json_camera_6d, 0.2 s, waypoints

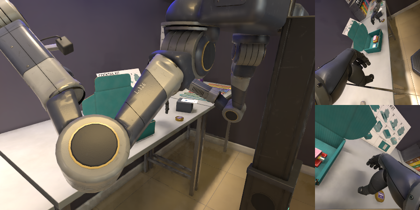R 23 22 1165, -9 93 36, -64 -33 70, 76, tips 15 1 125, 21 92 126, 4 92 125, -12 93 122, -27 91 108. L -253 -1 538, -3 92 39, -17 38 -91, 29, tips 15 -25 124, 21 -69 126, 4 -69 125, -12 -70 121, -27 -72 109. Base. Camera 1368, 4 -95 -31
{"right": {"position": [0.023, 0.022, 1.165], "rotation": [-0.766, 0.167, -0.621, -0.637, -0.327, 0.698], "gripper": 0.076, "thumb": [0.015, 0.001, 0.125], "index": [0.021, 0.092, 0.126], "middle": [0.004, 0.092, 0.125], "ring": [-0.012, 0.093, 0.122], "little": [-0.027, 0.091, 0.108]}, "left": {"position": [-0.253, -0.001, 0.538], "rotation": [0.986, 0.090, -0.142, -0.166, 0.384, -0.908], "gripper": 0.029, "thumb": [0.015, -0.025, 0.124], "index": [0.021, -0.069, 0.126], "middle": [0.004, -0.069, 0.125], "ring": [-0.012, -0.070, 0.121], "little": [-0.027, -0.072, 0.109]}, "base": [0.000, 0.000, 0.000]}

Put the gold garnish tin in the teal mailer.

{"right": {"position": [0.057, 0.026, 1.193], "rotation": [-0.788, 0.156, -0.596, -0.612, -0.314, 0.726], "gripper": 0.077, "thumb": [0.015, 0.001, 0.125], "index": [0.021, 0.092, 0.126], "middle": [0.004, 0.092, 0.125], "ring": [-0.012, 0.093, 0.122], "little": [-0.028, 0.094, 0.108]}, "left": {"position": [-0.253, -0.001, 0.538], "rotation": [0.984, 0.093, -0.151, -0.175, 0.376, -0.910], "gripper": 0.030, "thumb": [0.015, -0.024, 0.124], "index": [0.021, -0.069, 0.126], "middle": [0.004, -0.068, 0.125], "ring": [-0.012, -0.070, 0.122], "little": [-0.027, -0.073, 0.109]}, "base": [-0.001, -0.001, 0.000]}
